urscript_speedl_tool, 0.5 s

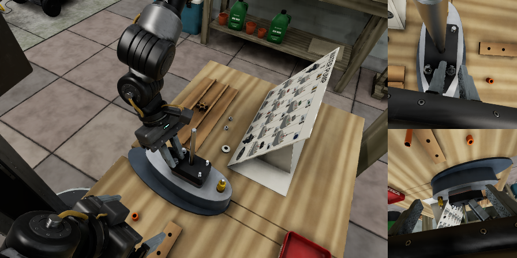R -88 477 160, 35 81 47, -80 0 60, 110. L -20 521 327, 34 90 -28, -63 0 -78, 22. Base. Camera 1468, 4 77 63, 100 -5 0

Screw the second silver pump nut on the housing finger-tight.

speedl(in_tool([0.000, 0.000, 0.000, 0.00, 0.00, 0.00]), a=5) # right
rq_move(1) # right
speedl(in_tool([0.001, 0.001, -0.002, 0.33, 0.00, -0.68]), a=5) # left
rq_move(204) # left
set_base([0.000, 0.000, 0.000])
